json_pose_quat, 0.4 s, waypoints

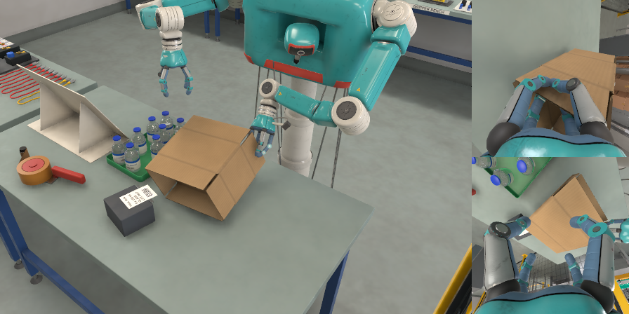R 430 -251 340, 14 14 -98, 0 99 14, 80, tips 0 -47 123, 46 0 123, 0 46 123, -47 0 123. L 356 10 149, 65 14 -75, 59 52 61, 0, tips 0 6 122, 8 0 123, 0 -8 123, -8 0 122. Base. Camera 1311 533 969, -67 -42 -61, -54 84 1
{"right": {"position": [0.430, -0.251, 0.340], "rotation": [0.070, 0.004, 0.995, 0.071], "gripper": 0.080, "thumb": [0.000, -0.047, 0.123], "index": [0.046, 0.000, 0.123], "middle": [0.000, 0.046, 0.123], "ring": [-0.047, 0.000, 0.123]}, "left": {"position": [0.356, 0.010, 0.149], "rotation": [0.274, 0.433, 0.828, 0.227], "gripper": 0.000, "thumb": [0.000, 0.006, 0.122], "index": [0.008, 0.000, 0.123], "middle": [0.000, -0.008, 0.123], "ring": [-0.008, 0.000, 0.122]}, "base": [0.000, 0.000, 0.000]}

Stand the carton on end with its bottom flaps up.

{"right": {"index": [0.047, 0.000, 0.123], "middle": [0.000, 0.047, 0.123], "ring": [-0.046, 0.000, 0.124]}, "left": {"position": [0.350, 0.008, 0.226], "rotation": [0.107, 0.406, 0.895, 0.150], "thumb": [0.000, -0.023, 0.095], "index": [-0.032, 0.000, 0.079], "middle": [0.000, 0.032, 0.079], "ring": [0.028, 0.000, 0.082]}}
